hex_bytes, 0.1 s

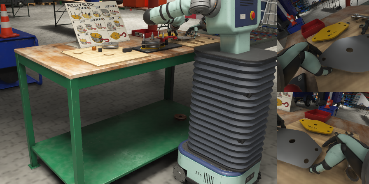R 381 376 2159, -42 83 -37, -66 0 75, 47, tips 13 -3 104, 12 76 105, 5 36 62. L 253 374 2053, 30 91 27, 67 0 -74, 21, tips 13 -16 104, 13 -62 105, 5 -36 62. Base. Camera 1248, 0 35 94, 100 -1 0

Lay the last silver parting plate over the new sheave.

7F17CA7F57D08008467328068168008008008008008008007FD80080F7D37FC861BF880080580C800800800800800800800800800
